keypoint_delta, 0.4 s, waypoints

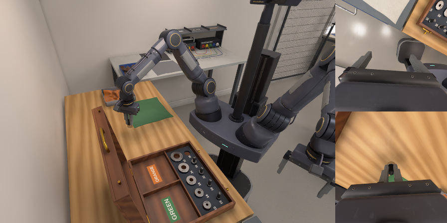R -189 666 792, -1 100 -1, -96 0 27, 13. L 438 548 369, 0 100 0, -70 0 71, 110. Base. Camera 772, 1 60 80, 100 -2 0

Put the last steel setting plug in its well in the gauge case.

R631494440489499505514499498 L500500500 B500500500
